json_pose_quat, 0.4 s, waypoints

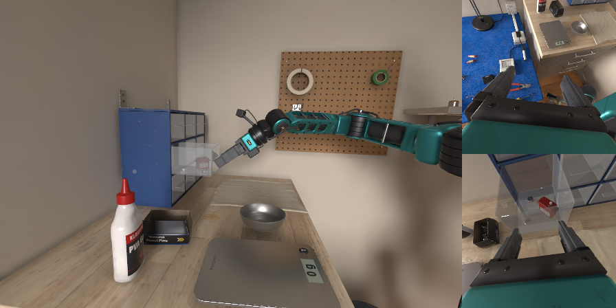R 320 -731 148, 56 -57 -60, -71 -71 0, 75. L 366 7 287, 30 -68 -67, -93 -37 -4, 94. Camera 708 -178 282, -60 -78 -17, -80 60 3
{"right": {"position": [0.320, -0.731, 0.148], "rotation": [0.172, 0.827, -0.342, 0.412], "gripper": 0.075}, "left": {"position": [0.366, 0.007, 0.287], "rotation": [0.213, 0.753, -0.517, 0.347], "gripper": 0.094}}

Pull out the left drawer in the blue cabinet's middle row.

{"right": {"position": [0.319, -0.731, 0.148], "rotation": [0.168, 0.827, -0.344, 0.412], "gripper": 0.086}}
